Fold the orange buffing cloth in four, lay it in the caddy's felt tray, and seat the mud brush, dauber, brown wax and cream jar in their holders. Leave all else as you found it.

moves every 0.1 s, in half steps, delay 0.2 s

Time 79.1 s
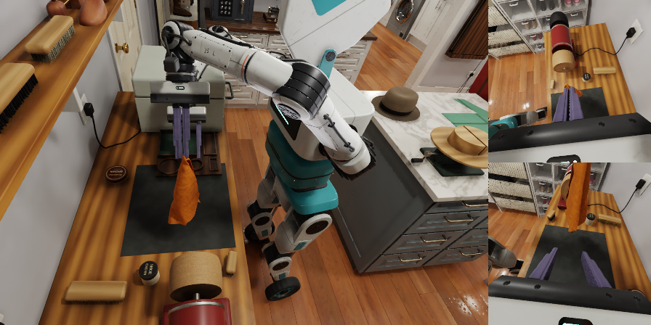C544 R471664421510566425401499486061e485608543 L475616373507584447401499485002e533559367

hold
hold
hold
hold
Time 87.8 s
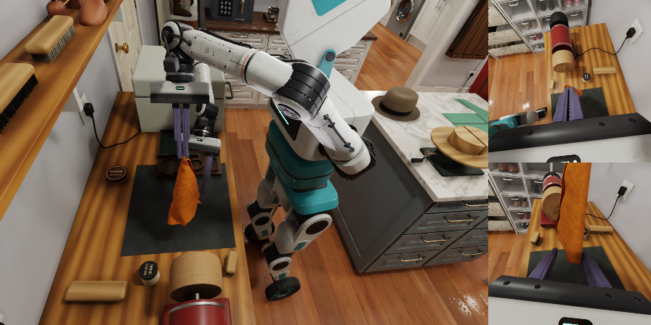C544 R477667389489557419401499513062e473611516 L475616373507584447401499485002e533560367

hold
R500500502500500500490
R500502502500500500490
R500500500500500500493
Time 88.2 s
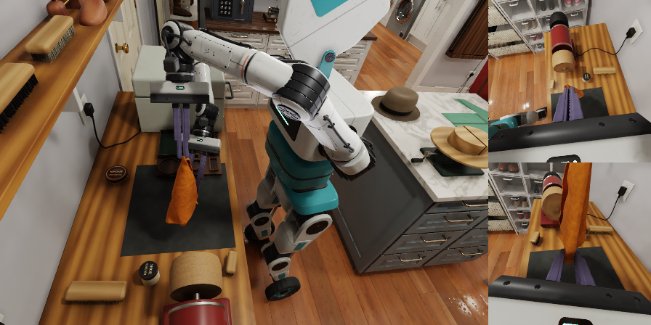C544 R477667389489557419401499513015e473611517 L475616373507584447401499485002e533560367

R500500500500500500493
R500500500500500500495
hold
hold
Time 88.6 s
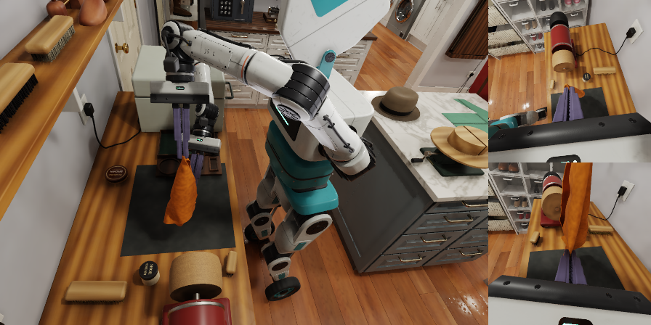C544 R477667389489557419401499513003e473611517 L475616373507584447401499485002e533560367

hold
hold
hold
hold
hold
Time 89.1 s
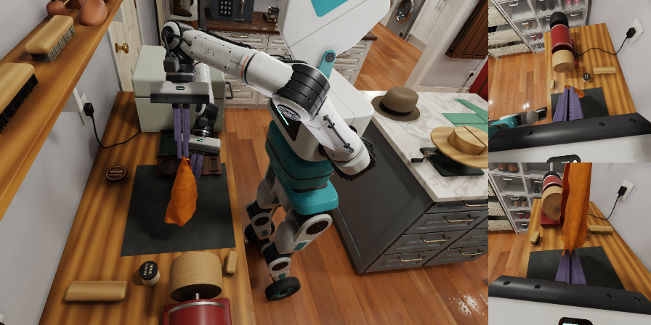C544 R477668389489557419401499513003e473611517 L475616373507584447401499485002e533560367

hold
hold
R502500500
R505496507506498501500 L506500499504500500500
R507492513512496499500e503444492 L512500497510500501500
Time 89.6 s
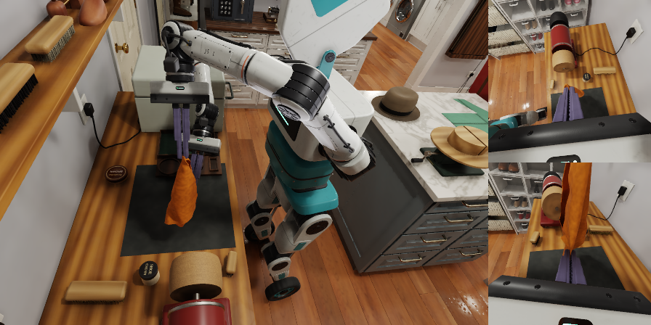C544 R477668389489557419401499513003e473611517 L475616373507584447401499485002e533560367

R512488519518496498500 L519502494514500501500
R516488526522494498500 L523506492516498502500
R517488530526492499500 L527508491518498502500
R517486530528490497500 L529510491522500504500
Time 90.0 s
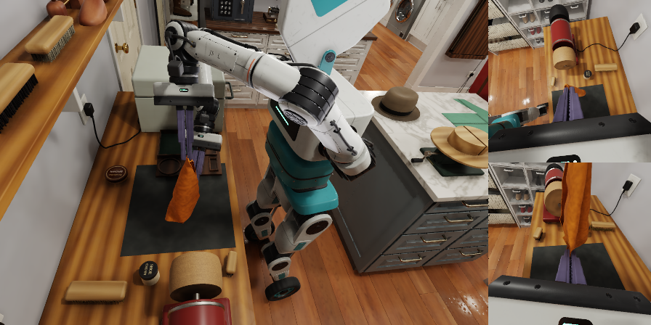C544 R479666392492565424401499510003e474602515 L478616372506588453401499485002e536559363

R521488532532490497500e512444481 L531516489524500504500
R525492535532490499500e510454479 L531524489524500502500
R525494537534490499500 L533532491524500502500
R524498539534490499500 L535538493524500502500
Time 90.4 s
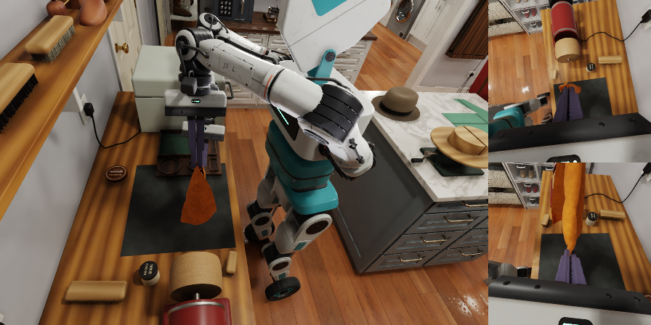C544 R484663399497580440400499503003e477588512 L484619370504595468401499485002e543559350

R524500539534490499500 L535540495526500503500
R524504539534490499500 L532544499526500503500
R523506536532490501500 L530546499524500502500e539530448
R521508534530490503500 L530548499522500502500
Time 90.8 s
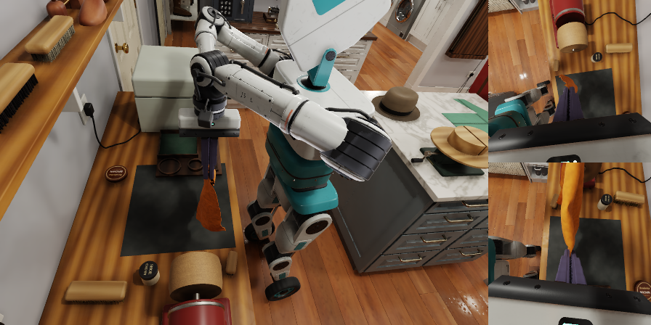C544 R489663408501592462400499495003e478582507 L492628369501599486401499485002e551564336

R519512530526492503500 L528544501520498502500
R518512526524492502500 L524542500516498502500
R514510521520494502500 L518534502514500501500
R510506517516496502500 L514526501512500501500
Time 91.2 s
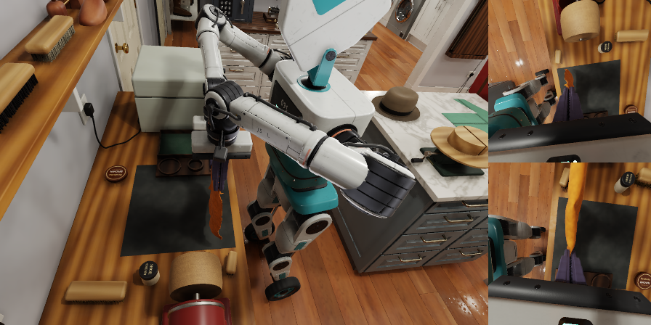C544 R494665416501599485401499487003e480577498 L499639369499600503401499484002e561573323

L510514501
R502502502
hold
hold
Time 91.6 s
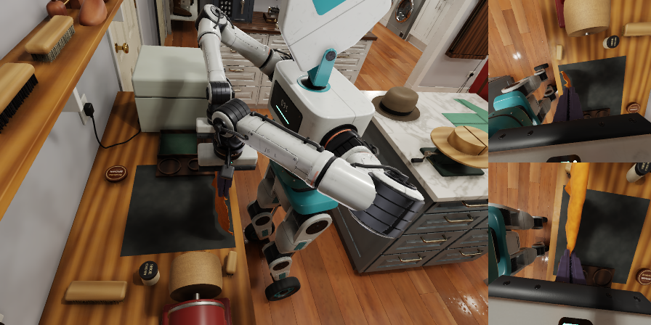C544 R495666418500600492401499485003e481576494 L501643370498600508401499484002e564577320

hold
hold
hold
hold
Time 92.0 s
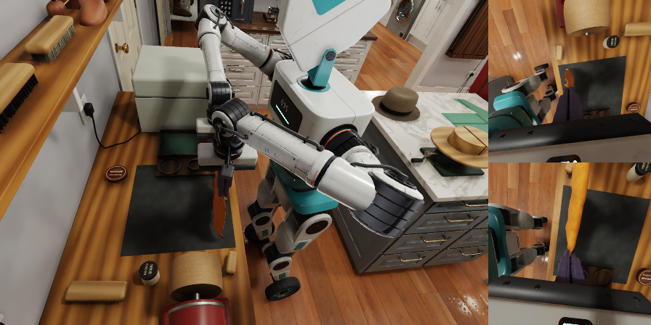C544 R495666418500600492401499485003e481577494 L501643370498600508401499484002e564577320

hold
hold
hold
hold
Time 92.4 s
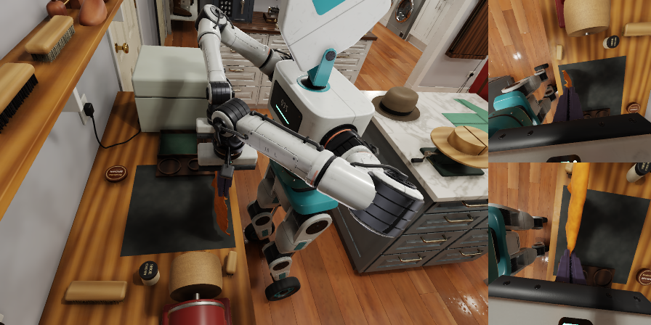C544 R495666418500600491401499486003e481577495 L501643370498600508401499484002e564576320

hold
hold
hold
hold
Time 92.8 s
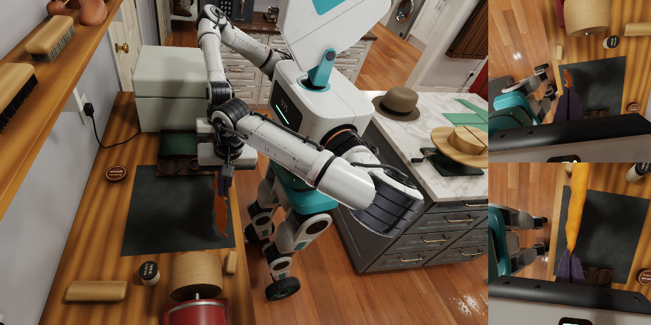C544 R495666418500600491401499486003e481577495 L501643370498600508401499484002e564576320

hold
hold
hold
hold
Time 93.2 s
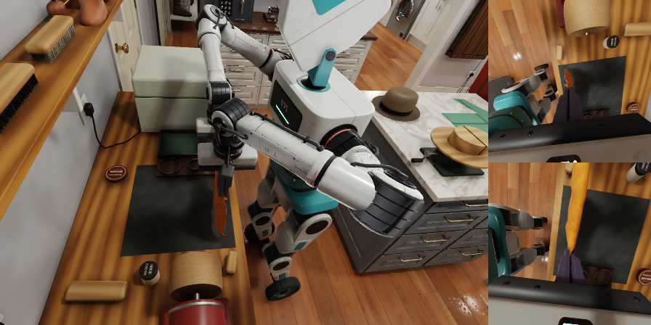C544 R495666418500600491401499486003e481577495 L501643370498600508401499484002e564576320

hold
hold
hold
R494520499 L492520499
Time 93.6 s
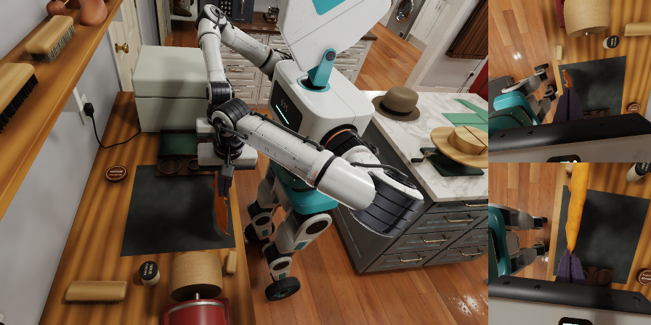C544 R495666418500600491401499486003e481577495 L501643370498600508401499484002e564576320

R486540501 L486542499
R476556498e489524489 L474556497
R468562495e489526487 L466562497
R458562494e485536486 L456562494
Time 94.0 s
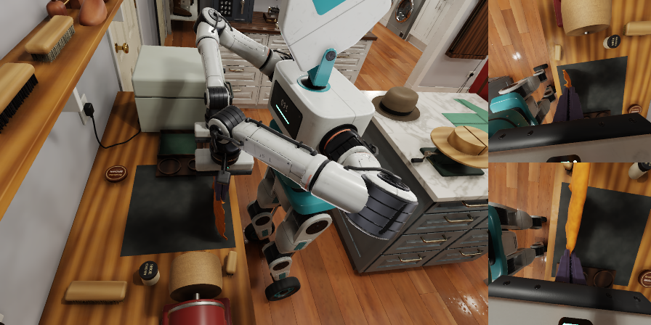C544 R493672418501600492401499486003e480579494 L499649369498600508401500484002e562578320

R450562493 L449562491
R442560492 L441562490
R439558490 L439562490e450522519
R439552490 L439560490e452522521
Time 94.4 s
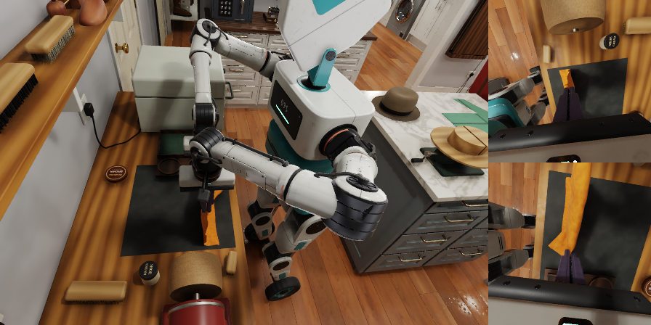C544 R482687416501600492401500485003e476589490 L487664368499600508401500484002e551584322

R441546490 L438558492e452526521
R448540493 L438558492
R458536494 L438558492
R468526495 L439556490
